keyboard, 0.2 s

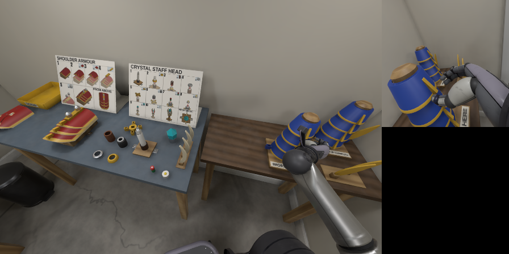R 451 424 339, 30 39 87, 95 0 -33, 34, tips 13 15 105, 20 62 105, 5 63 105, -8 34 55. Base. Head -15 46. Camera 627, 0 72 69, 100 0 0

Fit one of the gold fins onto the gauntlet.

> a4 r2 s17
